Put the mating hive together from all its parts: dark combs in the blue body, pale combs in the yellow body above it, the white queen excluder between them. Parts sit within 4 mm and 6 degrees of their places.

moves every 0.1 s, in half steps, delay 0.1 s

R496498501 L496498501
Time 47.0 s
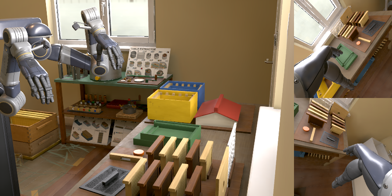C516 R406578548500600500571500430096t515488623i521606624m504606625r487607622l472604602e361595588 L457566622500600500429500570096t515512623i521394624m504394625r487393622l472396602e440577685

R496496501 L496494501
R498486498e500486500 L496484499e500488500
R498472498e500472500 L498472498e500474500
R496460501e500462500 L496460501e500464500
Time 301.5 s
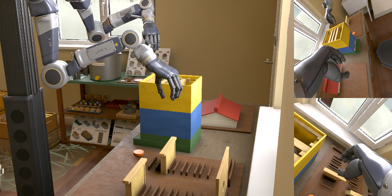C516 R520582546507600505594495466028t515526625i521569625m504569626r487569622l472571609e418560554 L503559678500600499486501599033t515477625i521429625m504429625r488429621l473427609e433538712

R500574467
R498574470
R496572470
R491566473
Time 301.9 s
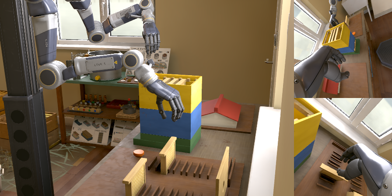C516 R520600538507600505594495466028t515526625i521569625m504569626r487569622l472571609e415560555 L503559678500600499486501599033t515477625i521429625m504429625r488429621l473427609e433538712

R488558478500500498500
R489546484
R492532489
R497516494
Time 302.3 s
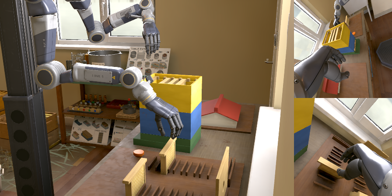C516 R518612534507600504594495466028t515526625i521569625m504569626r487569622l472571609e413561555 L503559678500600499486501599033t515477625i521429625m504429625r488429621l473427609e433538712

hold
hold
hold
R496502501
R496508499
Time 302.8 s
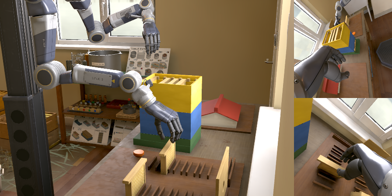C516 R518614534507600504594494466028t515526625i521569625m504569626r487569622l472571609e413561555 L503559678500600499486501599033t515477625i521429625m504429625r488429621l473427609e433538712

R496514499
R498516500
R498518500
R496518501
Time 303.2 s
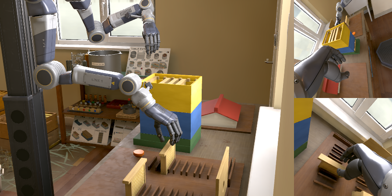C516 R518617534507600504594494466028t515526625i521569625m504569626r487569622l472571609e413561555 L502559678500600499486501599033t515477625i521429625m504429625r488429621l473427609e433538712

R496516501
R496514501
R496512501
R496508499
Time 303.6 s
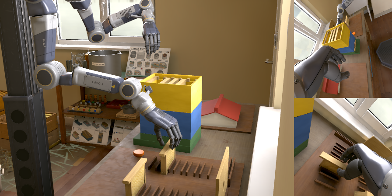C516 R518620534507600504594495466028t515526625i521569625m504569626r487569622l472571609e413561555 L503559678500600499486501599033t515477625i521429625m504429625r488429621l473427609e433538712

hold
R498500498
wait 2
R498500498t500506500i500495500m500494500r500495500l500495500
R498502498
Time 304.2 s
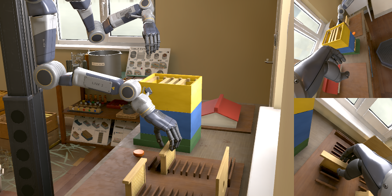C516 R517622534507600504594494466027t515526625i521568625m504568626r487568622l472570609e413561555 L503559678500600499486501599033t515477625i521429625m504429625r488429621l473427609e433538712

Rt500506500m500494499r500495500l500495500
Rt500505500i500495500m500494499r500495500l500494500
Rt500500499i500495500m500499499r500495500l500494500
Rt500500499i500495500r500494500l500494500
